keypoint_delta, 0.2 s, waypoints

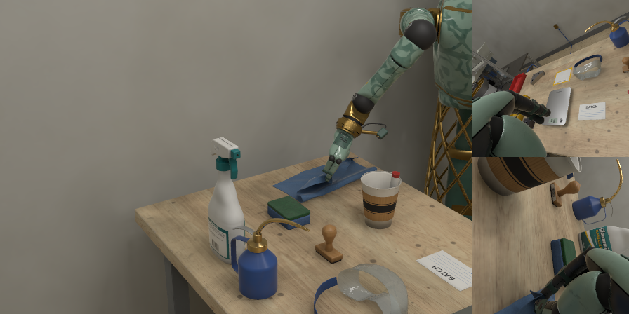R 206 787 1557, -33 93 16, -43 0 -90, 0, tips 13 34 103, 14 47 104, 6 38 53. L 518 441 1479, 0 100 0, 27 0 96, 81, tips 13 10 103, 18 -89 104, 3 -89 105. Camera 1739, -1 42 91, 100 3 0

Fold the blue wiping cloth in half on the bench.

R493487505511504496509504497t500502499i500498499m500499500 L500500500
